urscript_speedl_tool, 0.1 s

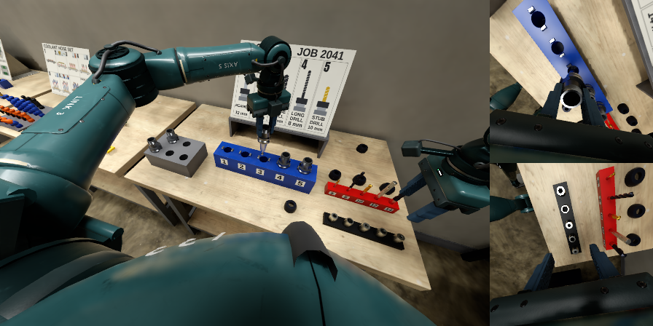R 386 345 180, 0 100 0, 35 0 94, 60. L 65 321 423, 0 100 0, 92 0 39, 31. Base. Head 17 48. Camera 1336, 0 75 66, 100 0 0

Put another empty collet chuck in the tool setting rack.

speedl(in_tool([0.000, 0.000, 0.000, 0.00, 0.00, 0.00]), a=5) # right
rq_move(116) # right
speedl(in_tool([0.004, 0.000, 0.177, 0.00, 0.00, 0.00]), a=5) # left
rq_move(255) # left
set_base([0.000, 0.000, 0.00])
set_head([0.00, 0.00])
